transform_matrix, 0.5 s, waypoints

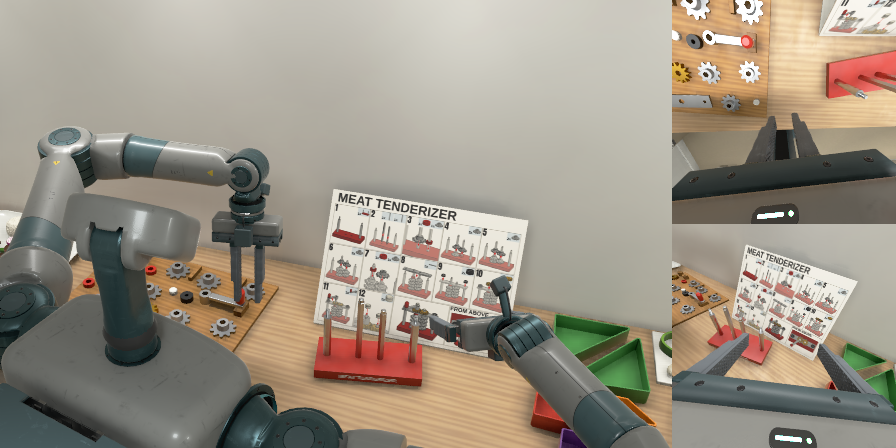R 608 -273 228, 65 53 -54, 63 -78 0, 128. L 509 152 175, -19 -10 -98, 38 -92 1, 30. Base. Camera -460 -565 1169, 73 39 -57, 49 -87 2
right matrix: 0.422 0.630 0.652 0.608 0.344 -0.777 0.528 -0.273 0.839 0.001 -0.545 0.228; gripper: 0.128
left matrix: 0.903 0.384 -0.191 0.509 0.373 -0.923 -0.095 0.152 -0.212 0.015 -0.977 0.175; gripper: 0.030
base: 0.000 0.000 0.000

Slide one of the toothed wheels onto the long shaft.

right matrix: 0.422 0.629 0.652 0.608 0.344 -0.777 0.527 -0.272 0.839 0.002 -0.545 0.228
left matrix: 0.815 0.500 -0.293 0.441 0.470 -0.866 -0.171 0.290 -0.339 0.001 -0.941 0.095
